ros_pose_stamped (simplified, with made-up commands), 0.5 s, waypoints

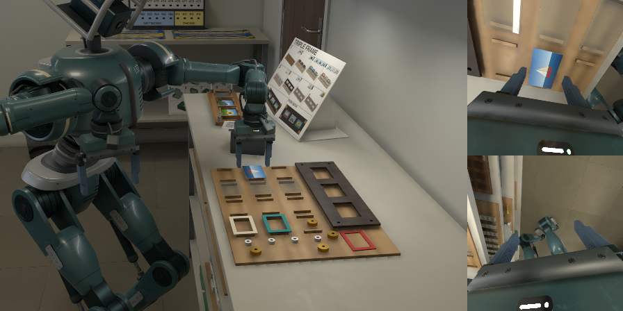R 320 -272 939, 0 0 -100, -44 -90 0, 110. L 426 200 848, 0 0 -100, -76 -64 0, 72. Base. Camera 1156 -1135 1513, -47 79 -39, 85 52 3
right_pose: {position: {x: 0.3199, y: -0.2724, z: 0.9394}, orientation: {x: -0.975, y: 0.224, z: 0.001, w: 0.001}}
right_gripper: {position: 0.1100}
left_pose: {position: {x: 0.4257, y: 0.2001, z: 0.8476}, orientation: {x: -0.907, y: 0.421, z: -0.001, w: 0.001}}
left_gripper: {position: 0.0721}
base: {forward: 0.0000, left: 0.0000, turn_left: 0.000}

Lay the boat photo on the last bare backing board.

left_pose: {position: {x: 0.4288, y: 0.2013, z: 0.8291}, orientation: {x: -0.907, y: 0.422, z: -0.001, w: 0.000}}
base: {forward: 0.0001, left: 0.0000, turn_left: 0.000}
